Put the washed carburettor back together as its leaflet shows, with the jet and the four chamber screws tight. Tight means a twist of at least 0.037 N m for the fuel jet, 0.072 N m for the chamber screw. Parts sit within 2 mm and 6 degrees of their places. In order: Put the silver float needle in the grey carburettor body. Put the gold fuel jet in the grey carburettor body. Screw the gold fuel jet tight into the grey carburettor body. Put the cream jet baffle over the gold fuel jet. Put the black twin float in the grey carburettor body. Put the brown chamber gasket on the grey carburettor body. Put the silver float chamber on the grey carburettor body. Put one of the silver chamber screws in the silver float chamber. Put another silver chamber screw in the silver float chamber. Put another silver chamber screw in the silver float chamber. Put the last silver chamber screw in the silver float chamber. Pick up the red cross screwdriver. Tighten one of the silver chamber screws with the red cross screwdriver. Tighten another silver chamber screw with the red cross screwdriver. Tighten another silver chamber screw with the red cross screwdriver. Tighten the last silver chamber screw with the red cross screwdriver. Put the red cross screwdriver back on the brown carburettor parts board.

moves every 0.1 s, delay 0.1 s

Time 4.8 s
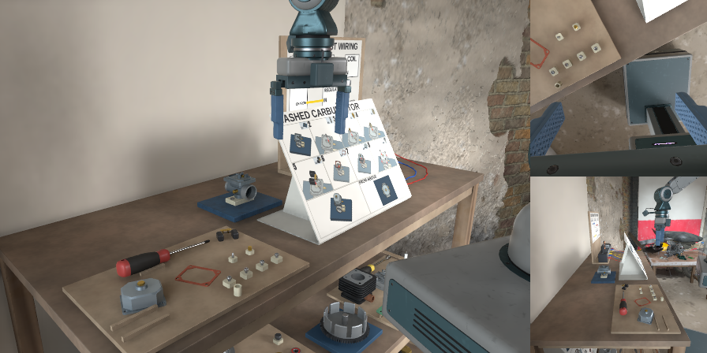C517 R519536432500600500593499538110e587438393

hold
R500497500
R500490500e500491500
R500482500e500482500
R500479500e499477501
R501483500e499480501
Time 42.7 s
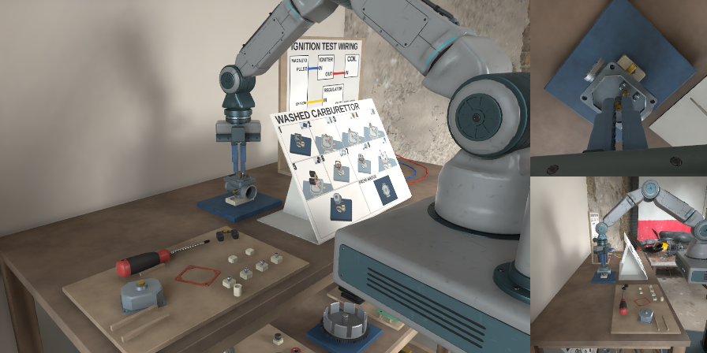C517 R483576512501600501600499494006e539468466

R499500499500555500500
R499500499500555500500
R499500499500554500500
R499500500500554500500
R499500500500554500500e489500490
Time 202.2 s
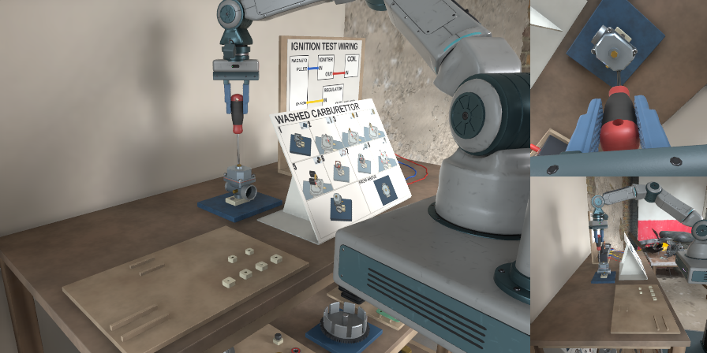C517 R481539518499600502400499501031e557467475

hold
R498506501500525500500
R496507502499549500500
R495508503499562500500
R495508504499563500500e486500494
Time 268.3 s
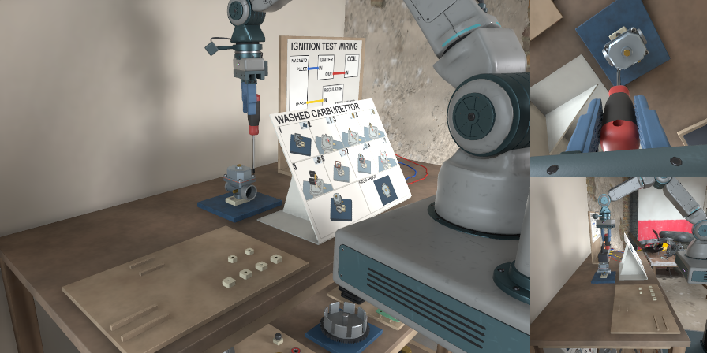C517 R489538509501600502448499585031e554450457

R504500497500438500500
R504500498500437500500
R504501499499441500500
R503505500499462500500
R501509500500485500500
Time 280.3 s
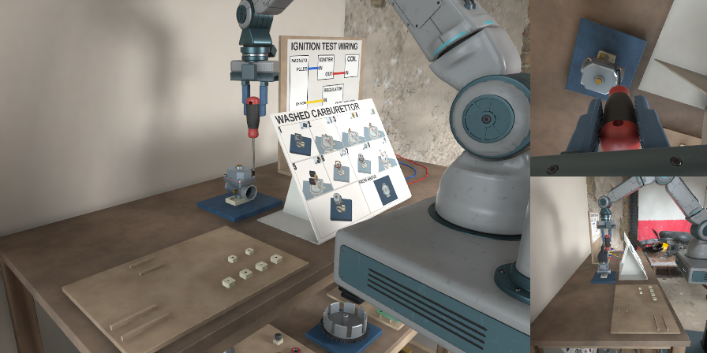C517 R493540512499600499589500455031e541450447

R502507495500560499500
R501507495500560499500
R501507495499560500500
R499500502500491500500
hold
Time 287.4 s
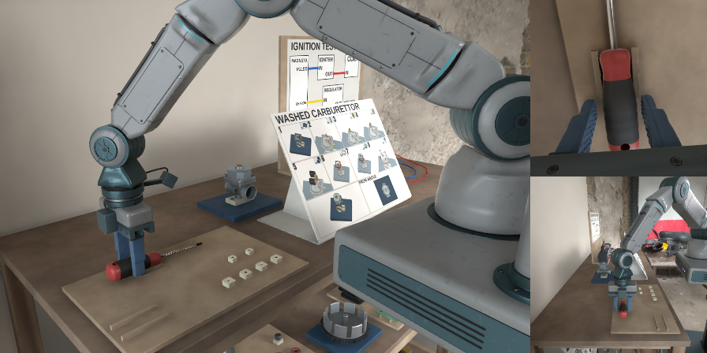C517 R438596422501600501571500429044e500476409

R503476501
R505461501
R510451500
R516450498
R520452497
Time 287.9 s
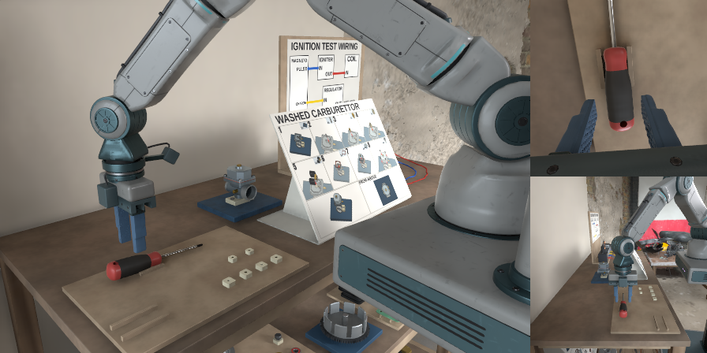C517 R440582422500600501571500429044e506467408

R519455497
R515463497
R510473496
R505485497
R502494499
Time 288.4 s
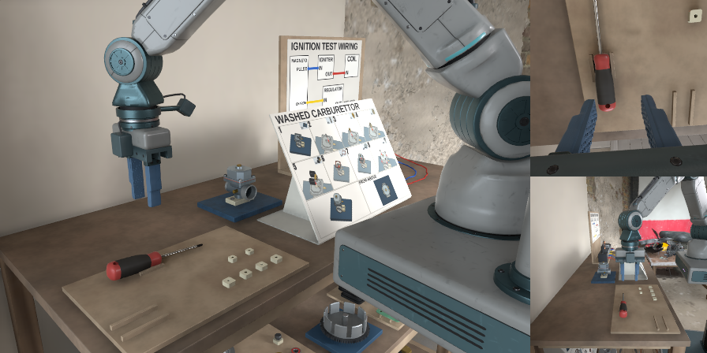C517 R448562421500600501571500429044e518453406

hold
hold
hold
hold
hold
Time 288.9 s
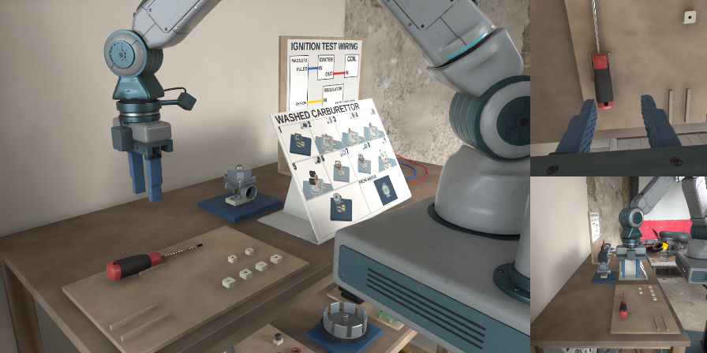C517 R448560420501600501571500429044e519452405

hold
hold
hold
hold
hold
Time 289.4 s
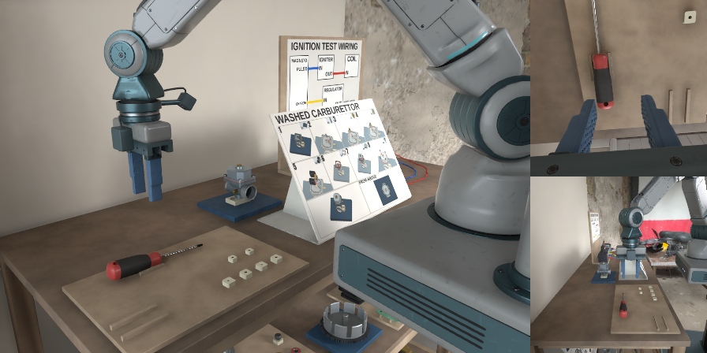C517 R448560420501600501571500429044e519452405

done
